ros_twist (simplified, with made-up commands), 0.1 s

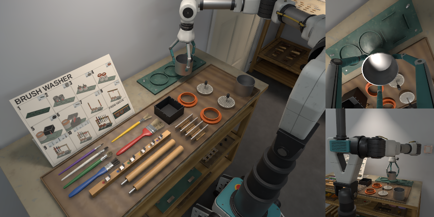R 632 -134 102, -1 0 -100, -88 -47 1, 87, tips 0 -49 199, 44 25 199, -44 25 199. Base. Camera -28 704 851, 48 -50 -72, -71 -71 2

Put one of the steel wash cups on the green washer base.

twist: {linear: {x: 0.115, y: 0.160, z: -0.031}, angular: {x: 0.00, y: 0.00, z: 0.00}}
gripper: {position: 0.072}
thumb: {thumb_x: 0.000, thumb_y: 0.000, thumb_z: 0.000}
index: {index_x: 0.000, index_y: 0.000, index_z: 0.000}
middle: {middle_x: 0.000, middle_y: 0.000, middle_z: 0.000}
cmd_vel: {linear: {x: 0.000, y: 0.000}, angular: {z: 0.00}}
